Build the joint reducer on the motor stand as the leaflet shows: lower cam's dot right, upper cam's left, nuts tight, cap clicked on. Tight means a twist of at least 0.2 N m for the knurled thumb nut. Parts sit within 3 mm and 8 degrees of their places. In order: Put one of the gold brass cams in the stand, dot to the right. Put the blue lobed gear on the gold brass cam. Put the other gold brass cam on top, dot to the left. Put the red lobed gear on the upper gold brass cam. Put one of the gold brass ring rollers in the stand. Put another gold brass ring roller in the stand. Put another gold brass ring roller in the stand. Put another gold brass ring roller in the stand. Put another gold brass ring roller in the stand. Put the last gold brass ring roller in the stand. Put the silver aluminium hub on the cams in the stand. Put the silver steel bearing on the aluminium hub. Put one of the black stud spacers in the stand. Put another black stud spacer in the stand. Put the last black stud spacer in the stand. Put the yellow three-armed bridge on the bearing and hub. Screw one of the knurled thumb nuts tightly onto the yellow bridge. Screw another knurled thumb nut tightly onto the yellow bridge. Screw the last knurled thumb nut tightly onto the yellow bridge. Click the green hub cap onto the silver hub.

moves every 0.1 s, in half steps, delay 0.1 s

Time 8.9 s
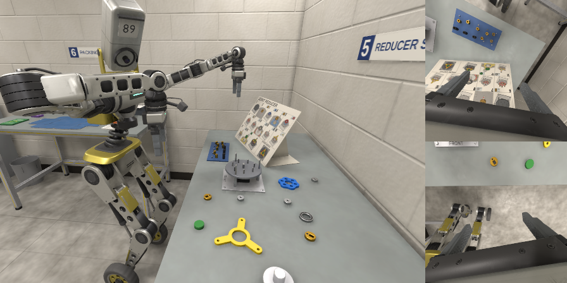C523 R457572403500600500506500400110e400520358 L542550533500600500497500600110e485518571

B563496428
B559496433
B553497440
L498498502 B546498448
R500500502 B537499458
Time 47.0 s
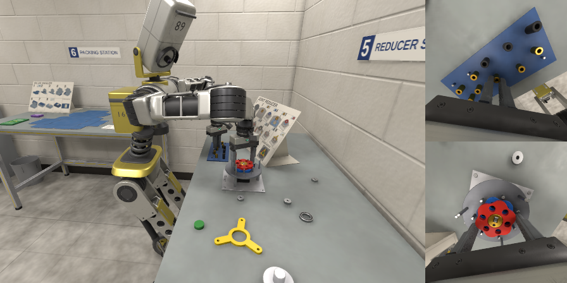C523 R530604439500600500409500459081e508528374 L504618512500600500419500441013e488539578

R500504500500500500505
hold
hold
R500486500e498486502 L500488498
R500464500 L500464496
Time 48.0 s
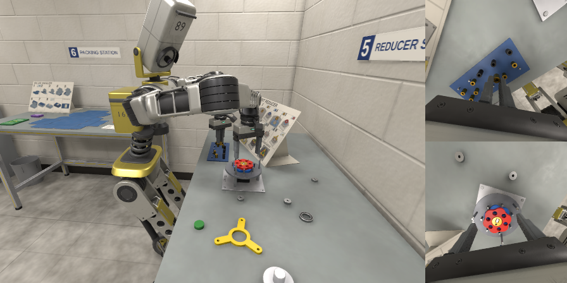C523 R534589426500600500409501459086e500521364 L510602494500600500416500446013e502531564

R537498388 L537454394500508500500e557474399
R535498390 L537452392498508500500e545470401
R533498396 L537454394498508500500
R527498412 L539460394500508500500
R519500438 L539466392500508498500
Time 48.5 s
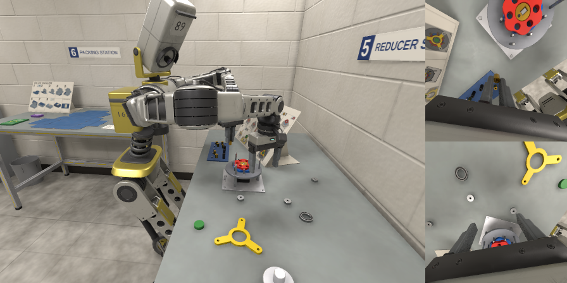C523 R544589398500600501409500458086e489525351 L521590465499600501412500452013e514525536

R512500464 L533488404498506498500
R506500486 L523524432498504498500
L516546462
L508546486500502500500
L502532498
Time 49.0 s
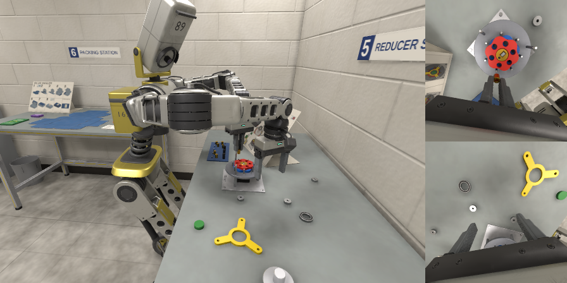C523 R545589393500600500409500459086e488526350 L526596448499600501410500456013e517529519

L500516502
hold
hold
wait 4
L500506500
L500512500498500498500
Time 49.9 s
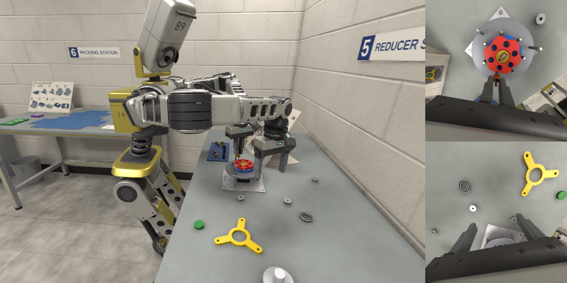C523 R545589393500600500409500459086e488526350 L526597449500600500410500456013e517530519

L500514500
L500512500500500500500
L500514500
L500518500
L500520500
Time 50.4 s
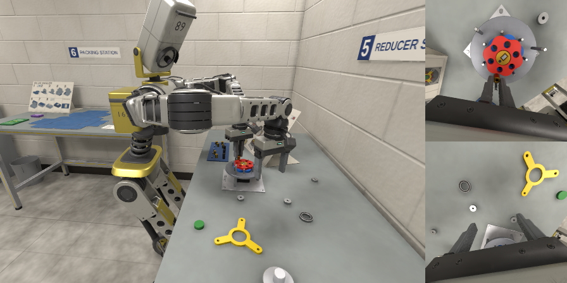C523 R545589393500600500409500459086e488526350 L526601449500600500410500456013e517532519

L500520500
hold
hold
L500502500500500500515
L500502500500500500503
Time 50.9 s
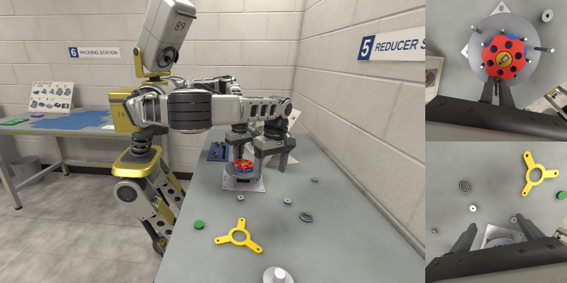C523 R545589393500600500409500459086e488526350 L526604449500600500410500456013e517534519

L500498500
L500474500
R498500502500500500460 L500444502
R490500520500494500460 L500418504
R481502544500486500460e510490510 L502406514500502500500
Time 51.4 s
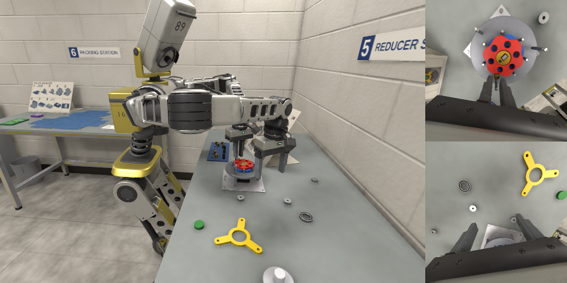C523 R544589395500600500410500457046e488526350 L526593449500600500410500456016e516528520

R467504572500476500477e520488520 L513428552500510500500
R459504595500470500500e528488528 L521460592500516500500
R455504607500466500500 L525488616500520502500
R453504607500464500500 L528504622502522500500
R451506605500464500500 L530512624502522500500
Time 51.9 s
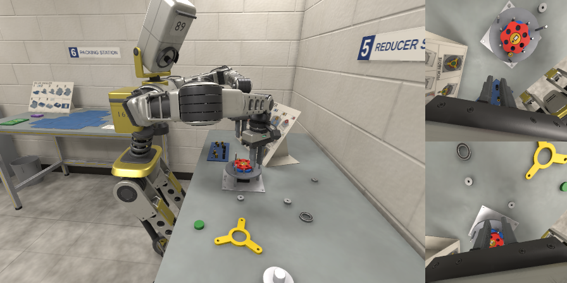C523 R533590420501600500425500433023e497523359 L532583473501600499405500470016e512524543

R451508607500466500500 L530512624500522500500e459510597
R451506607500466502500 L528512624500522500500e453508591
R451506607502466502500 L528510622502522500500
R453506607502466500500 L528510622502522500500
R453508607500466500500e539498596 L530512624502522500500
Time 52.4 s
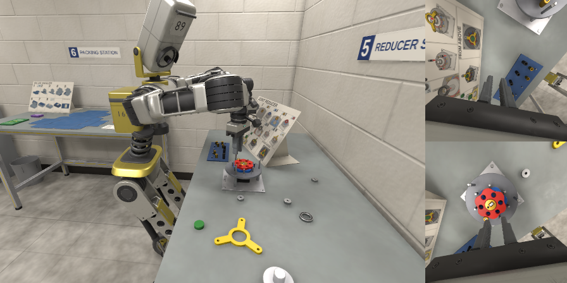C523 R520592449500600500451500413023e509521379 L539586506501600500401501490016e499528567

R453512607500466500500e533500600 L527512620500522502500
R453524603502466500500e525506602 L525510612500520500500
R457540597502468500500e521524598 L519506586502516500500
R459554591500470500500e515536600 L513504558502510500500
R463560584502472500500e507540596 L508502528
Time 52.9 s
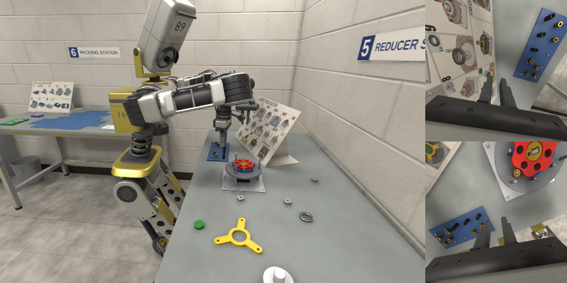C523 R509599474500600500477500403023e516525407 L545588531500600500400500505016e488531577

R467562574502476500500
R479554548502484500500
R492542520
R500524504500498500500
hold
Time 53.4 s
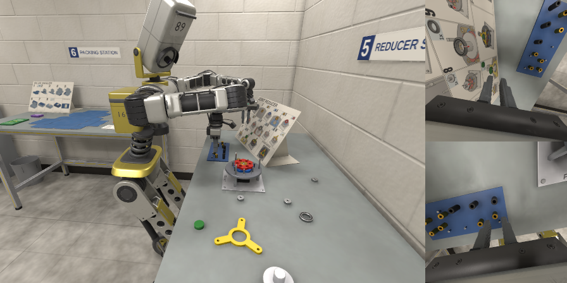C523 R502613487500600500492500400023e516534421 L545589534500600500400500506016e488531578

hold
hold
hold
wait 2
R500512500
R500522500
